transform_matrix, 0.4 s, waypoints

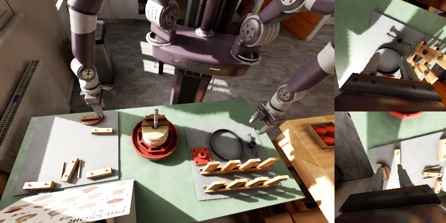R 359 -385 158, 0 2 -100, 93 36 1, 40. L 256 330 161, 0 0 -100, 88 48 0, 56. Base. Camera 744 -41 760, -60 -6 -80, -22 97 9
right matrix: -0.359 0.933 0.005 0.359 0.933 0.359 0.016 -0.385 0.014 0.010 -1.000 0.158; gripper: 0.040
left matrix: -0.476 0.879 -0.001 0.256 0.879 0.476 0.001 0.330 0.002 -0.001 -1.000 0.161; gripper: 0.056
base: 0.000 0.000 0.000

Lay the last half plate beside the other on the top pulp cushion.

right matrix: -0.382 0.924 0.001 0.359 0.924 0.382 0.003 -0.509 0.002 0.002 -1.000 0.098
left matrix: -0.476 0.879 -0.002 0.256 0.879 0.476 0.002 0.329 0.002 -0.001 -1.000 0.162
